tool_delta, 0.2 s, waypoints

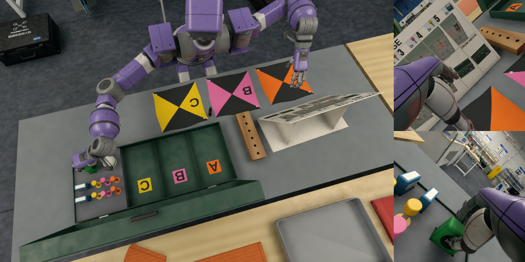R -508 936 219, -25 97 7, -93 -22 -31, 26, tips 15 25 124, 23 66 125, 6 65 125, -10 43 56. L 434 871 639, 0 100 0, -6 0 100, 96, tips 15 12 123, 21 -106 124, 4 -106 125, -13 -107 122. Base. Camera 1022, -2 93 38, 100 2 0

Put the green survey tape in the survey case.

R501499506500500500485t502521494i500491497m500491496r500500500 L500500500 B500500500
